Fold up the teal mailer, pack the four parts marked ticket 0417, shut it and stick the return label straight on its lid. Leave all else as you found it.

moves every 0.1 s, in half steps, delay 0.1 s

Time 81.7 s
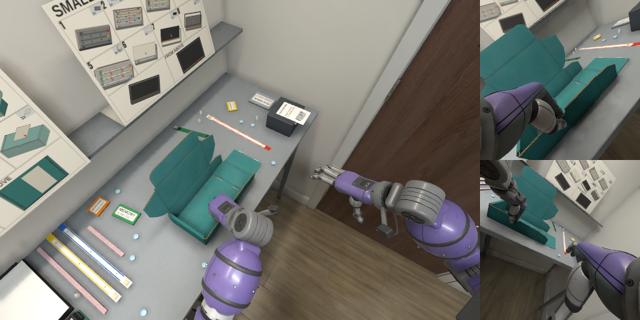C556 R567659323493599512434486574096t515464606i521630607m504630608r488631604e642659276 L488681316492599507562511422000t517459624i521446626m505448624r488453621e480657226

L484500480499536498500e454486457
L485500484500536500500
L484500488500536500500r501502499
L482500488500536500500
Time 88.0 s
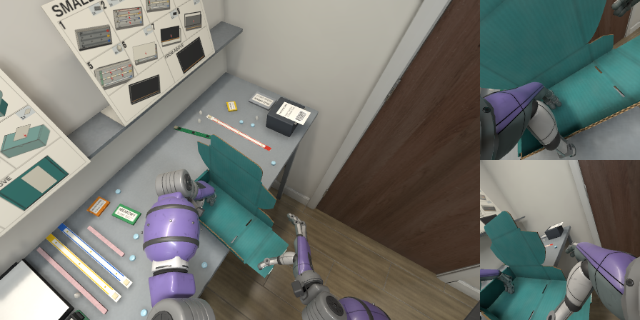C556 R524676299431553550558500581096t515465607i521629608m504629610r488630605e608680236 L470685324483595475446470421079t515501624i521408625m504406625r488405621e476628247

R459534481498520501500e449496498 Li500489498m500496501
R451542510500510500500e459492531 Lt500494501
R448542538e465488558 Li499489498
R445532549e463482573
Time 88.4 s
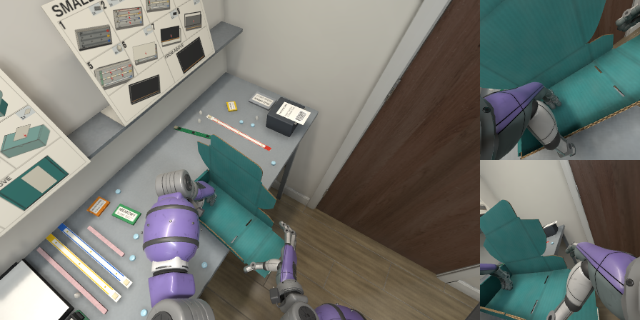C556 R514683299436553556566500576096t515465607i521629608m504629610r488630605e599679241 L470685324483595476446470421078t515500624i521408625m504405625r488405621e476628247

R456520542e468484561 Lt500495501i499488498
R476508524e482490532
Rt502502502 Lt501498501m501499502
R495502505t503501502 Lt501499500i502491499
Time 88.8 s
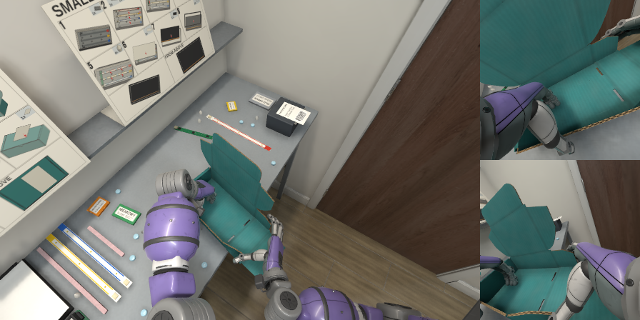C556 R509686304435553555565500576096t514464606i521629608m504629610r488630605e596677249 L470685325483596477446471421079t514497625i519404625m503403625r488405621e476628247

Rt502501502 Lt501500500i502492499m501500502
Lt501500500i502498500m501500501r500502500
R495500504500506500500t502501501e489496505 Lt501495501i501505501m501503501r500505500
R489500505500514500500e470490513 Lt501489501i501509501m501505500
R488498503500514500500t500501500i500496504m500495504r500495504e470488517 Lt501486501i501510501
